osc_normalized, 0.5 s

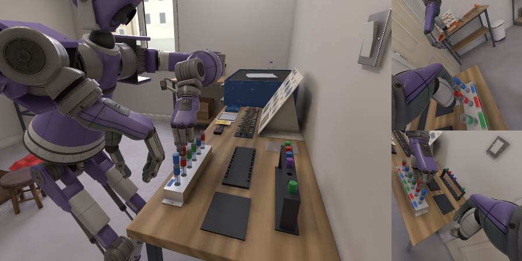R 376 -286 984, 0 0 -100, 87 50 0, 19, tips 15 30 125, 21 64 125, 4 64 125, -12 64 122. L 376 -76 926, 2 -2 -100, -21 98 -2, 7, tips 16 -31 124, 16 -60 126, 7 -45 63, -11 -43 56. Base. Camera 588 -564 1190, -31 88 -37, 95 32 -2

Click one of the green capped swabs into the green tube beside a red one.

[0.000, 0.000, 0.000, 0.000, 0.000, 0.000, 0.59, 0.000, 0.000, 0.000, 0.000, 0.000, 0.000, 0.000, 0.000, 0.000, 0.000, 0.000, 0.000, 0.112, 0.063, 0.153, 0.000, 0.001, 0.067, 0.71, -0.007, 0.022, 0.001, -0.007, -0.044, 0.002, 0.000, 0.008, 0.048, 0.007, 0.008, 0.035, 0.000, 0.000, 0.000]
